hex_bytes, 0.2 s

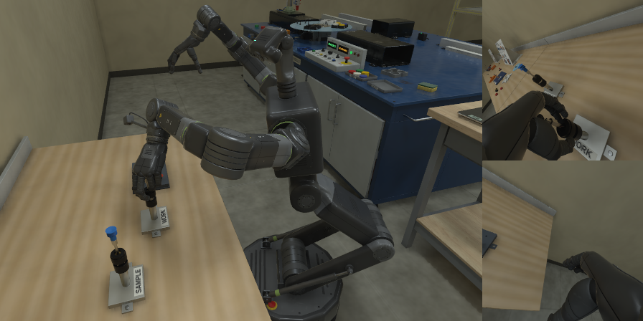R -228 372 1321, 0 100 0, -100 0 6, 96, tips 15 -12 123, 21 106 124, 4 106 125, -13 107 122, -28 104 102. L -267 549 750, -1 100 1, 28 -1 96, 35, tips 15 -23 124, 23 -73 125, 6 -73 125, -10 -40 66, -22 -39 60. Camera 1525, -1 52 86, 100 1 0

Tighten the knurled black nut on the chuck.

7F87FE8008008008000008008008008008008008008008008008008008008008007FA80B7F98187FB5F5AAC7FC80B80C8008008008008008007F380080A800800800
